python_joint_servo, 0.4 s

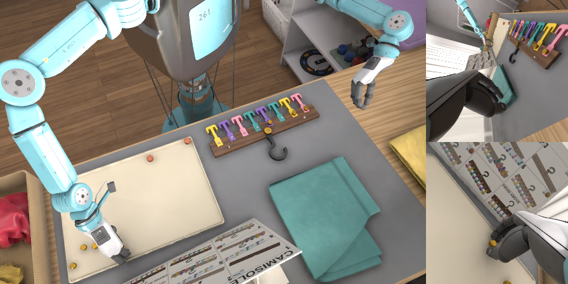R joints 90 94 -134 78 142 -5 -42, 325 -662 22, 0 0 -100, 95 -31 0, 21, tips 15 29 124, 23 65 125, 7 65 125. L joints 65 15 -39 49 86 -73 -107, 634 97 147, 44 -25 -86, 34 94 -10, 10, tips 15 -34 124, 21 -59 125, 4 -59 125. Torso joints 322. Base. Camera 651 -587 880, -34 35 -87, 77 63 -5
right.servo_j([1.567, 1.641, -2.333, 1.356, 2.485, -0.093, -0.726])
right.gripper.move(0.021)
right.move_thumb(0.015, 0.029, 0.124)
right.move_index(0.023, 0.065, 0.125)
right.move_middle(0.007, 0.065, 0.125)
left.servo_j([1.131, 0.263, -0.672, 0.855, 1.504, -1.277, -1.865])
left.gripper.move(0.010)
left.move_thumb(0.015, -0.034, 0.124)
left.move_index(0.021, -0.059, 0.125)
left.move_middle(0.004, -0.059, 0.125)
torso.move(0.322)
base.move(0.000, 0.000, 0.000)

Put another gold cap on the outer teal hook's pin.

right.servo_j([1.596, 1.638, -2.365, 1.351, 2.515, -0.094, -0.757])
right.gripper.move(0.013)
right.move_thumb(0.016, 0.033, 0.124)
right.move_index(0.023, 0.060, 0.125)
right.move_middle(0.007, 0.059, 0.125)
